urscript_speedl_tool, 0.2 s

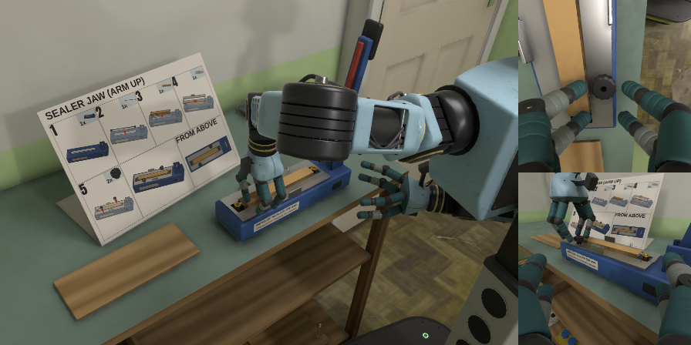R 259 665 803, -98 2 18, 18 -1 98, 112, tips 19 -66 131, 19 66 131, -19 66 131, -19 -66 131. L 29 670 762, 0 100 0, 58 0 -82, 33, tips 19 24 131, 19 -25 131, -19 -23 131, -19 23 131. Base. Camera 757, 2 62 79, 100 -4 0

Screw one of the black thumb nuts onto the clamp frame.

speedl(in_tool([0.000, 0.000, 0.000, 0.00, 0.00, 0.00]), a=5) # right
rq_move(0) # right
set_thumb([0.000, 0.000, 0.000]) # right
set_index([0.000, 0.000, 0.000]) # right
set_middle([0.000, 0.000, 0.000]) # right
set_ring([0.000, 0.000, 0.000]) # right
speedl(in_tool([0.005, 0.030, -0.002, 0.00, 0.01, -1.56]), a=5) # left
rq_move(180) # left
set_thumb([0.000, 0.000, 0.000]) # left
set_index([0.000, 0.000, 0.000]) # left
set_middle([0.000, 0.000, 0.000]) # left
set_ring([0.000, 0.006, 0.003]) # left
set_base([0.000, 0.000, 0.00])
